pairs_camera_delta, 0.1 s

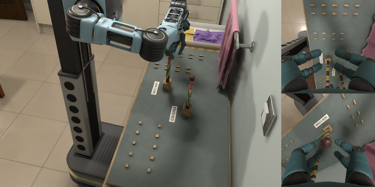R 156 -192 1335, -2 75 66, 74 -43 51, 32, tips 18 -24 131, 19 24 131, -19 24 131, -19 -24 131. L 183 -318 1471, -2 75 66, 98 16 -15, 26, tips 19 21 109, 19 -21 109, -19 -21 109, -19 21 109. Base. Camera 976, 2 -75 -66

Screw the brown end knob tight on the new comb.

R: position x=+4 y=-6 z=+7 rotation rx=+0.5 ry=-26.0 rz=-22.7 grip=+1 thumb thumb_x=+0 thumb_y=-1 thumb_z=+0 index index_x=+0 index_y=+0 index_z=+0 middle middle_x=+0 middle_y=+0 middle_z=+0 ring ring_x=+0 ring_y=+1 ring_z=-1 | L: position x=+0 y=+0 z=+0 rotation rx=+0.1 ry=+0.0 rz=+0.0 grip=+1 thumb thumb_x=+0 thumb_y=+0 thumb_z=+0 index index_x=+0 index_y=+0 index_z=+0 middle middle_x=+0 middle_y=+0 middle_z=+0 ring ring_x=+0 ring_y=+0 ring_z=+0 | base forward=+0 left=+0 turn_left=+0.0
